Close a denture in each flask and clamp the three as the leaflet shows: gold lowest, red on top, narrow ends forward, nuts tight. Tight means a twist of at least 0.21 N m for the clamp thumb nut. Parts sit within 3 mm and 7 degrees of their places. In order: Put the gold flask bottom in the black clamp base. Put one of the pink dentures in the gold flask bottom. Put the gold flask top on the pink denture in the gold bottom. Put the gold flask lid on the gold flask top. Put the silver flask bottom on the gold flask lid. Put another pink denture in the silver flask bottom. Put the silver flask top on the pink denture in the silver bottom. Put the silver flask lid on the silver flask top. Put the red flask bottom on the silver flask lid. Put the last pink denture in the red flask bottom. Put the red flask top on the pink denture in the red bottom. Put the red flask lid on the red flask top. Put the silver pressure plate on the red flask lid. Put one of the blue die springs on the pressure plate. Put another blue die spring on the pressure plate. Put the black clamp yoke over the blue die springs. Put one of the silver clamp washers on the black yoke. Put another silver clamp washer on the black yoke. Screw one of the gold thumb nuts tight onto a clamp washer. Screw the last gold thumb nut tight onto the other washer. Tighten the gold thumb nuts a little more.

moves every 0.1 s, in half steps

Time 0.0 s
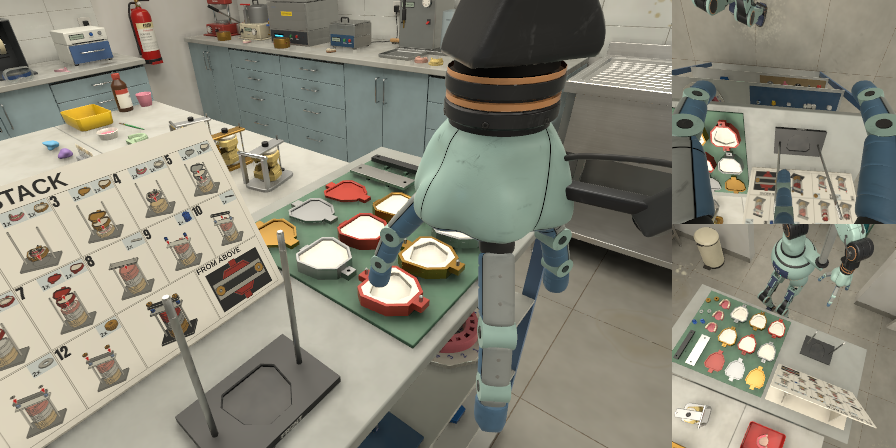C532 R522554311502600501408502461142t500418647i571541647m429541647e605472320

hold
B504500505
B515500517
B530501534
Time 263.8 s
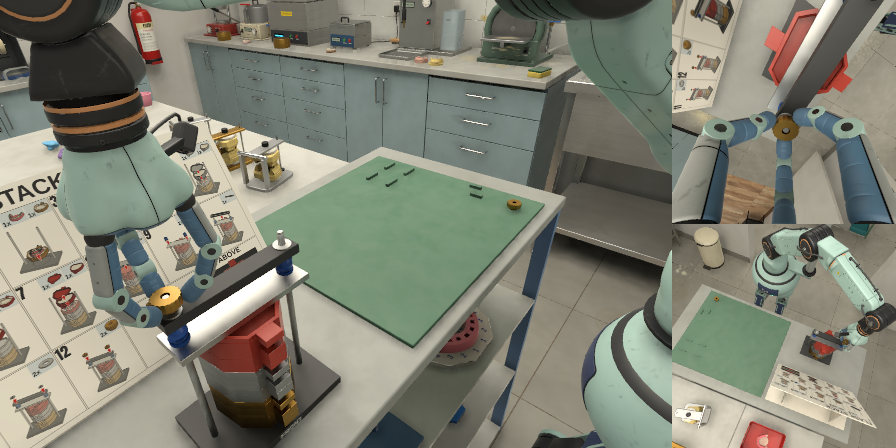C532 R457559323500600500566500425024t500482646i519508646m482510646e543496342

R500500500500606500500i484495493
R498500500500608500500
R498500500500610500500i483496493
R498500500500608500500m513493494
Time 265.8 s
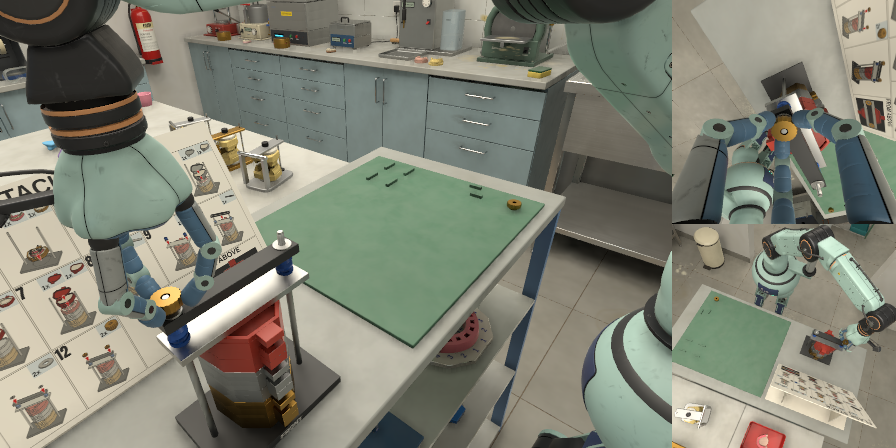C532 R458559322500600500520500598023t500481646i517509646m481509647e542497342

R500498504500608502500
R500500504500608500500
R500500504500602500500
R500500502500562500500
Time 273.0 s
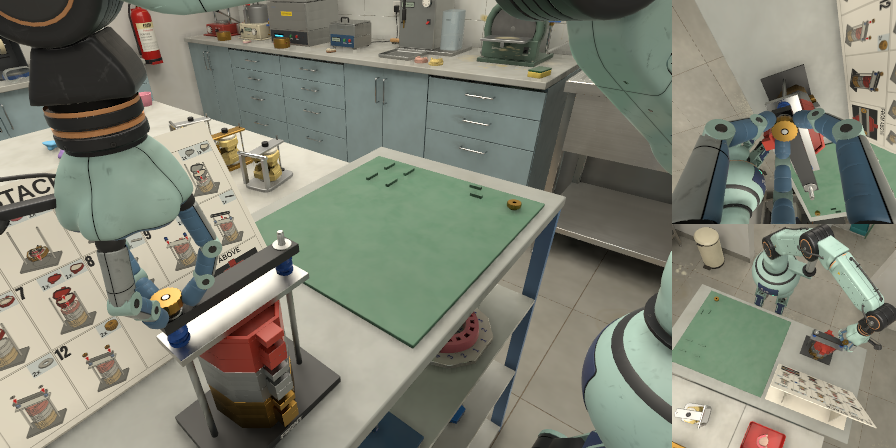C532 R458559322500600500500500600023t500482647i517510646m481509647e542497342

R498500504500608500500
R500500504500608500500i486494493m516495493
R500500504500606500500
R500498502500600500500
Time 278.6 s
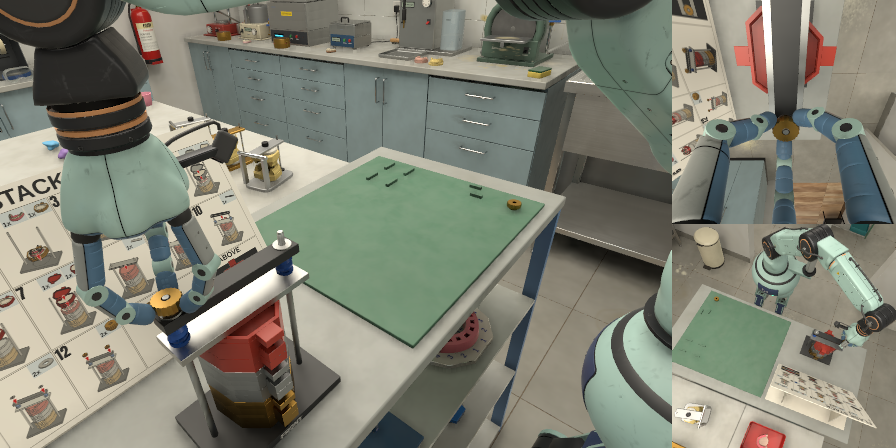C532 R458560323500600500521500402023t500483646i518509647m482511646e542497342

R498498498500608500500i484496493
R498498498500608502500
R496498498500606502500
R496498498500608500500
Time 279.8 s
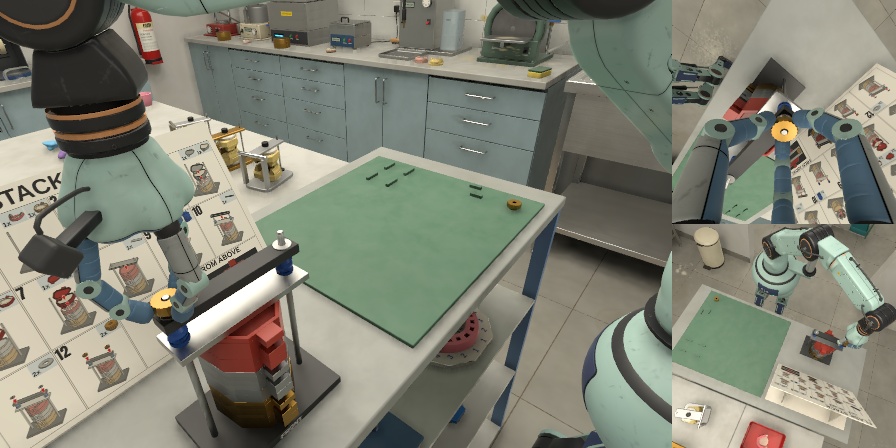C532 R458560322500600500421500561023t500481647i517509646m481509646e542497342

R495498505500608500500
R495498505500608500500
R497496506500608502500t500511495m514495494
R498498504500608502500
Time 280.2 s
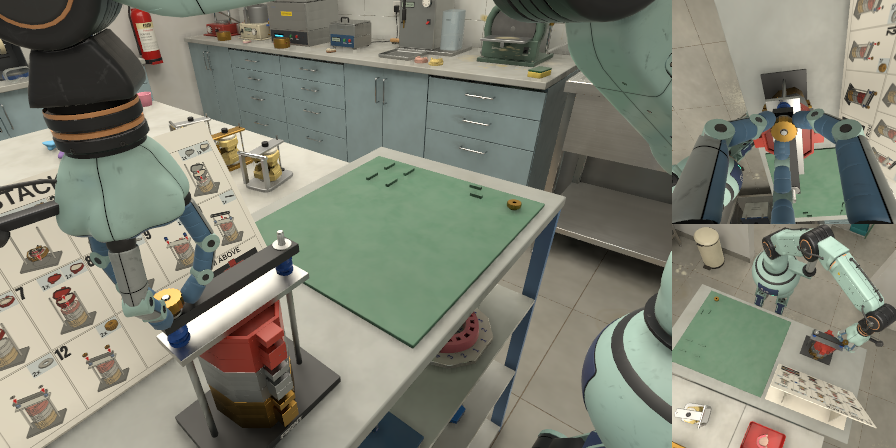C532 R458560322500600500480500598023t500481647i516509646m480509646e542497342

R500498504500608500500
R499498506500608500500i487496494m514496494
R499498506502606500500
R500498504502608500500
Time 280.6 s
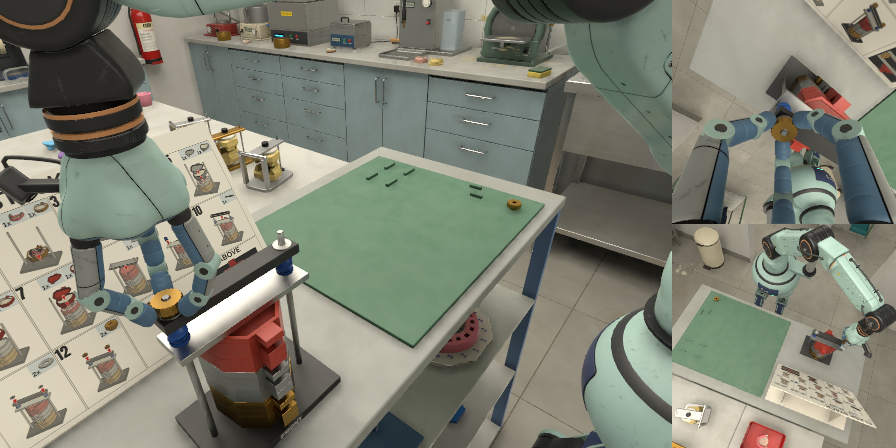C532 R457560322500600500565500576023t500482646i516510646m481510646e542497342

R500498504500600502500
R501498504500564502500
hold
Rm515495493
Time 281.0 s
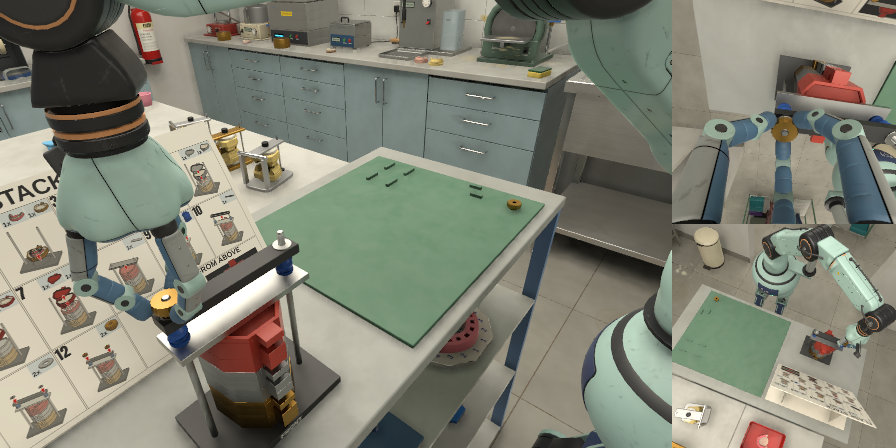C532 R457560322499600500589500546023t500482646i517510646m481510646e542497342

hold
Rt500508497i490497496m512496496
R500498502500498500500t500503499i496499499m504499499
R502498502500494500500t500499500i501501500m499501500
R502498502500488500500t500497500i503502500m497502500
R500500500500478500500t500496500i503502500m497502500
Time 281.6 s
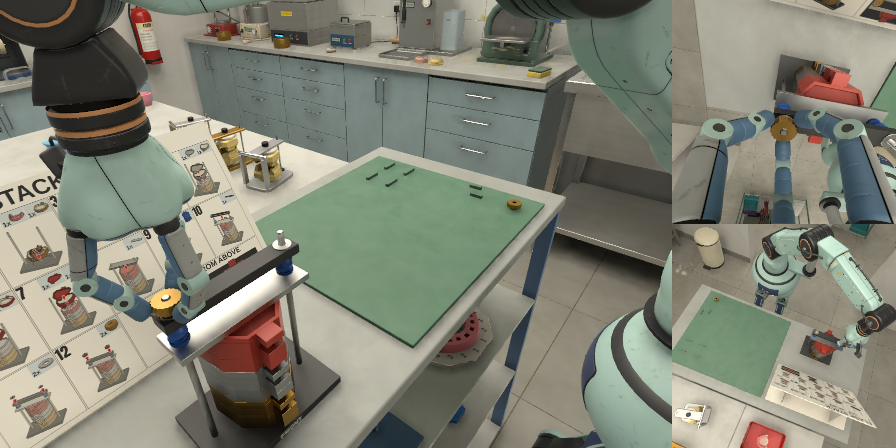C532 R457560323500600500586500551028t500479647i518511646m478511646e543496342

R500500500500446500500
R500500500502414500500t500497500m500501500
R500500500502396500500i501501500m501500500
R500500500500394500500t500498500
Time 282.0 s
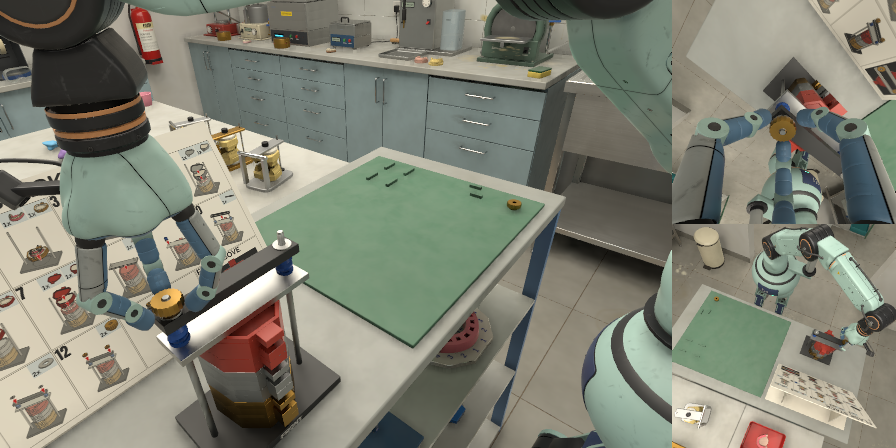C532 R457560322499600501538500593033t500476647i520512647m478512647e542497342

R500500500500394498500i501500500m501500500
R500500500500394498500i501500500
R498500500500394500500
R500500500500394500500
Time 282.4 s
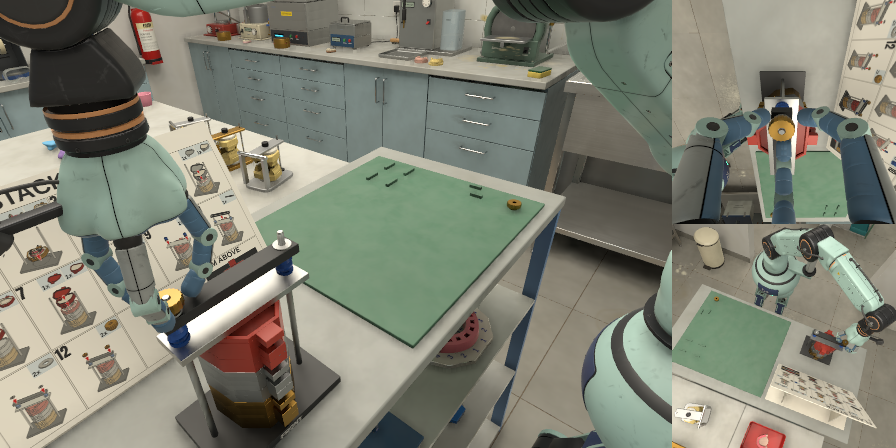C532 R457560323500600500459500591034t500475647i521512647m478512647e542497342

R500500500500396500500
R500500500500394500500
R500500500500394500500
R502500500500394500500
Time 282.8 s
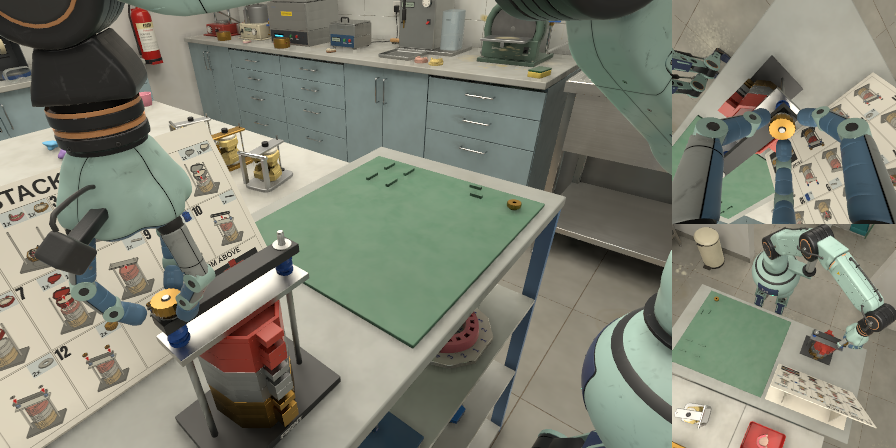C532 R457560323499600500410499543034t500475647i521512647m478512647e542497342

R502500500500394500500
R500500500500394500500
R498500500502394498500
R498500500502394498500
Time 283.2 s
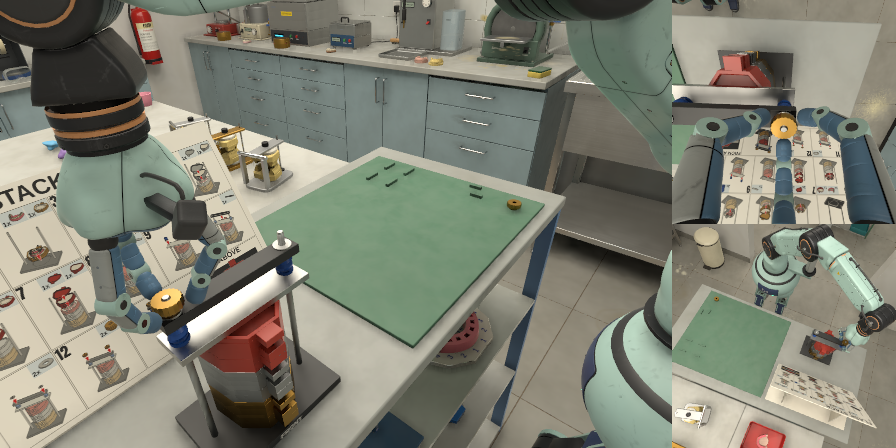C532 R457560323500600500410500456034t500475647i521512647m478512647e542497342

R500500500500396500500
R502500500500394500500
R500500500500392500500
R498500500500394500500
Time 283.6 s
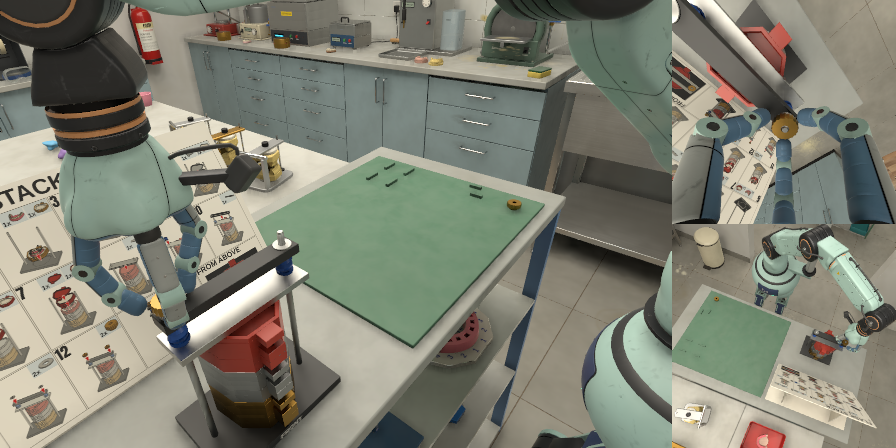C532 R457560323500600500470500405034t500475647i521512647m478512647e542497342

R500500500500396500500
R500500500500404500500
R500500500500438500500
R500500500
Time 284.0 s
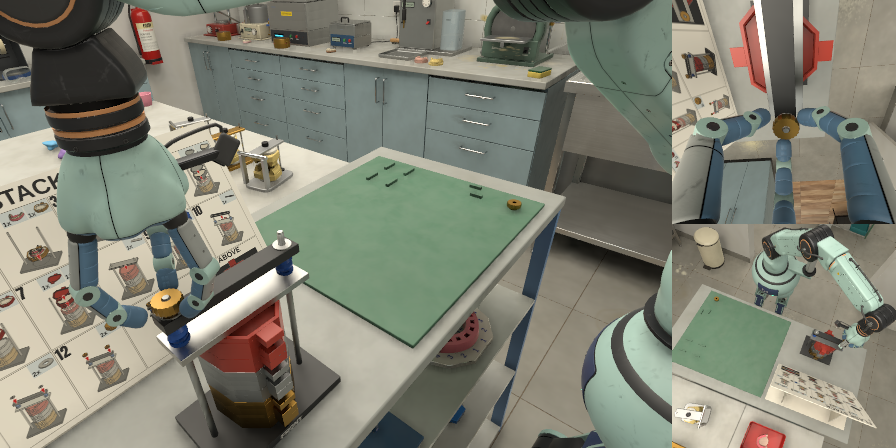C532 R457560323500600500525500403034t500475647i521512647m478512647e542497342

hold
R500500500502500500500
hold
R500500500500500500500
Rt500505500i496497500m504498500
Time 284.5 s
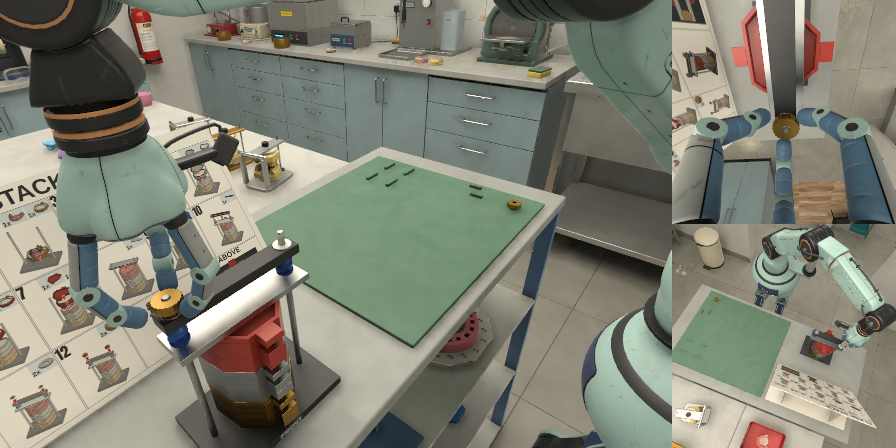C532 R457560322500600500526500403034t500475647i521512647m478512647e542497342

R502498500500504500500
R502498498500508500500t500505500i496497500m504498500
R502500498500512500500t500505500i500500499m504498500
R500502500500522500500t500501500m505497500
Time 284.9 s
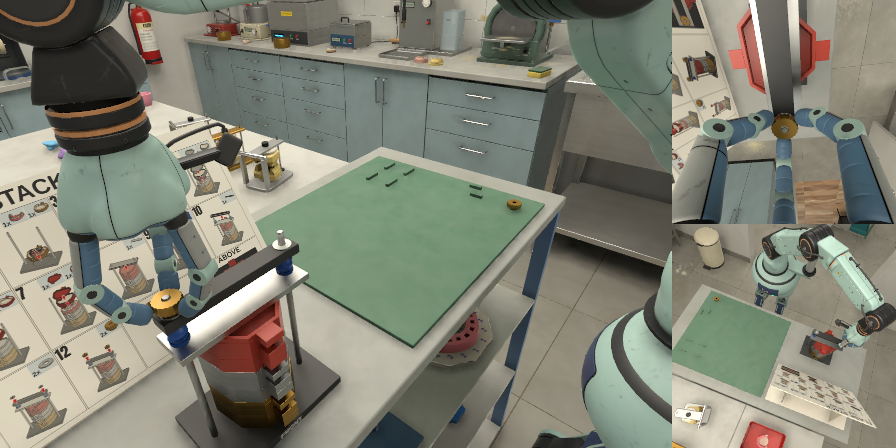C532 R458559322500600500521500402027t500480647i519510647m482511647e543496342

R500502500500556500500t500505498i493497498m505497498
R500502500500588500500t500511494i484491493m513492492
R500500500500602500500t500516492i479488490m518489489
R500500500500608500500t500517492i478488488m520488488
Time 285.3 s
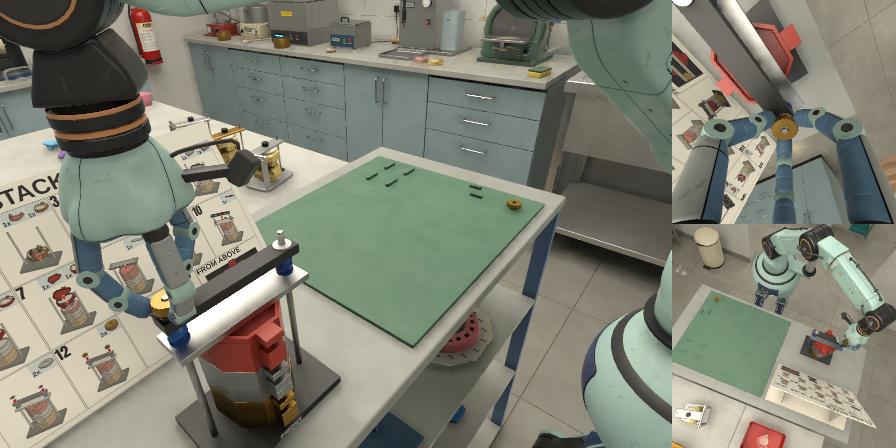C532 R458560323500600501464500407023t500481646i518509646m484510646e542497342

R500498500500606500500t500518490i476488486m521487486
R500498500500606502500t500519490i475488485m522486485
R500498500500608502500
R498498500498604502500m522487486
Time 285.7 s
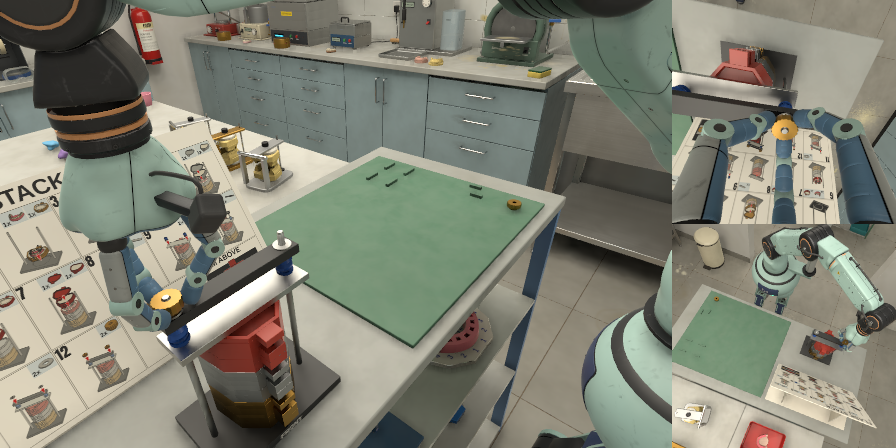C532 R458560323500600501412500453022t500481646i518509646m484509646e543496342

R498498500498578500500
R498498500500554500500
R498498500500542500500
R498498500500538500500
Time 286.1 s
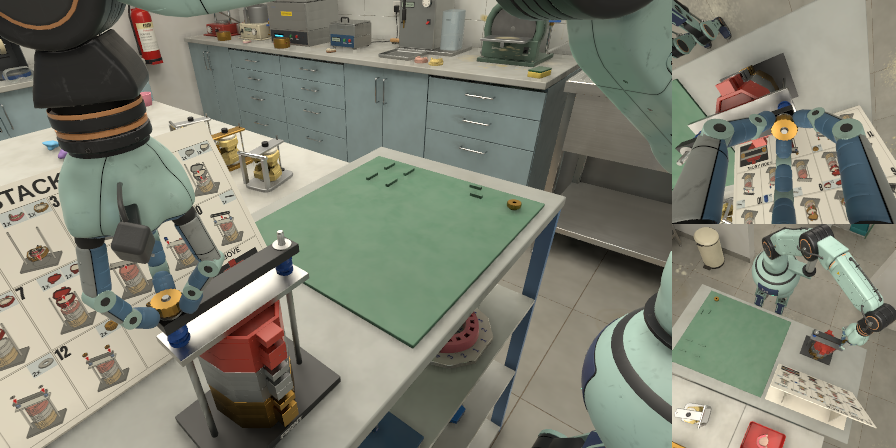C532 R458560322500600500400500508022t500481646i518509646m484509646e542497342

R498498500500540500500
R498498500500540502500
R498498500500538502500
R498498500500538500500
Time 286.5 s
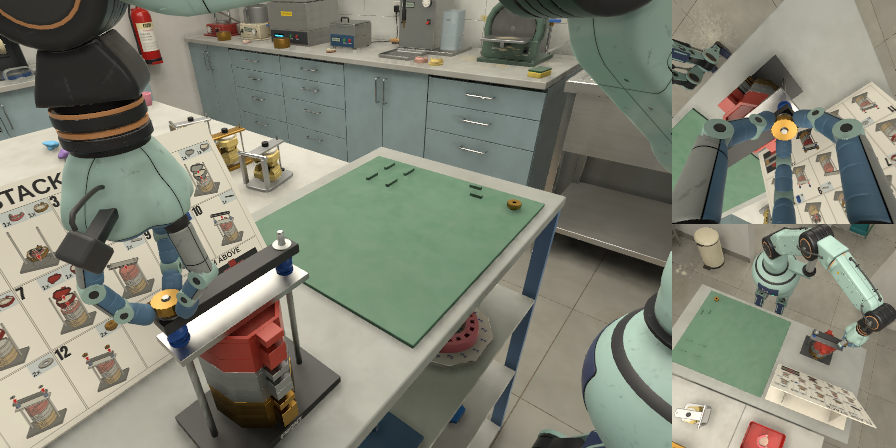C532 R458560322500600500406500535022t500481646i518509646m483509646e543496342

R498498500500538500500
R498498502500540500500
R498498502500540500500
R498498500500540500500
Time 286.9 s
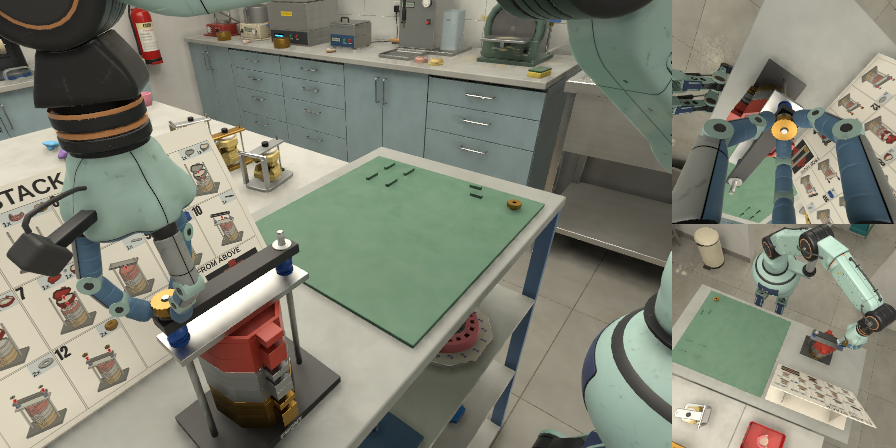C532 R458560322500600500423500564022t500481646i518509646m484509646e542497342

R498498500502538502500
R498498500502538502500
R498498500500538500500
R498498502500540500500
